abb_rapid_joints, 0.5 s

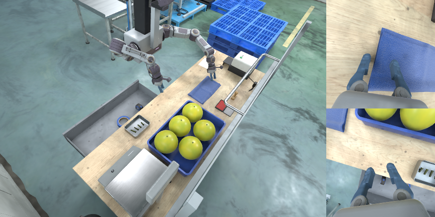R joints 159 42 24 118 41 -24 -53, 398 -252 1117, 30 17 -94, 50 -87 0, 28. L joints 88 45 71 64 39 -4 -66, 564 323 935, 51 -14 -85, -3 -99 14, 44. Torso joints 551. Base. Camera 928 -1012 2069, -34 52 -79, 78 62 7
T_ROB_R: MoveAbsJ [159.2,41.6,23.6,118.3,40.8,-24.3,-52.8], vmax, fine, tool0;
T_ROB_R: g_MoveTo 27.8;
T_ROB_L: MoveAbsJ [88.0,44.8,70.9,64.0,39.0,-3.5,-65.7], vmax, fine, tool0;
T_ROB_L: g_MoveTo 43.6;
Set_torso [551.0];
Set_base [0.0,0.0,0.0];

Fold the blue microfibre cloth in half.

T_ROB_L: MoveAbsJ [86.1,43.6,70.6,64.8,36.8,-1.4,-64.3], vmax, fine, tool0;
T_ROB_L: g_MoveTo 21.6;
Set_base [0.0,0.1,0.0];
